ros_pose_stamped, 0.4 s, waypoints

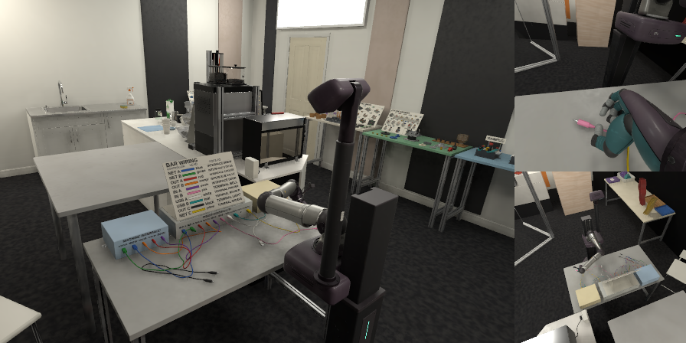R 411 -316 37, -24 -40 -88, -85 52 0, 8, tips 17 31 106, 18 63 108, 6 43 74, -10 40 66, -22 39 60. Base. Camera -609 924 901, 73 -59 -34, -62 -79 4
pose: {position: {x: 0.4110, y: -0.3156, z: 0.0372}, orientation: {x: 0.474, y: -0.847, z: 0.118, w: 0.210}}
gripper: {position: 0.0076}
thumb: {thumb_x: 0.0171, thumb_y: 0.0307, thumb_z: 0.1064}
index: {index_x: 0.0179, index_y: 0.0634, index_z: 0.1077}
middle: {middle_x: 0.0063, middle_y: 0.0432, middle_z: 0.0743}
ring: {ring_x: -0.0100, ring_y: 0.0399, ring_z: 0.0660}
little: {little_x: -0.0216, little_y: 0.0387, little_z: 0.0598}
base: {forward: 0.0000, left: 0.0000, turn_left: 0.000}

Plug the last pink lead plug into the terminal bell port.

pose: {position: {x: 0.3987, y: -0.3393, z: 0.0243}, orientation: {x: 0.481, y: -0.843, z: 0.119, w: 0.210}}
gripper: {position: 0.0116}
thumb: {thumb_x: 0.0171, thumb_y: 0.0278, thumb_z: 0.1064}
index: {index_x: 0.0169, index_y: 0.0664, index_z: 0.1077}
middle: {middle_x: 0.0060, middle_y: 0.0432, middle_z: 0.0746}
ring: {ring_x: -0.0101, ring_y: 0.0401, ring_z: 0.0656}
little: {little_x: -0.0213, little_y: 0.0386, little_z: 0.0597}
base: {forward: 0.0002, left: -0.0001, turn_left: 0.000}
